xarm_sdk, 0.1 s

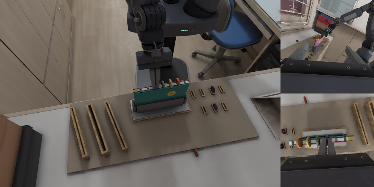R 540 -92 185, 38 8 -92, 21 -98 0, 4. L 293 341 339, 48 -88 -7, -83 -47 31, 110. Camera 887 -114 684, -52 -5 -85, -3 100 -4
right.set_servo_cartesian([539.6, -92.3, 184.8, -179.9, -23.2, 12.0])
right.set_gripper_position(28)
left.set_servo_cartesian([293.4, 340.8, 338.7, 102.7, -71.6, 16.4])
left.set_gripper_position(850)

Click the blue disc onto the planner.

right.set_servo_cartesian([539.7, -92.3, 186.1, -179.8, -22.9, 11.9])
right.set_gripper_position(0)
left.set_servo_cartesian([294.0, 340.7, 338.5, 102.9, -71.7, 16.2])
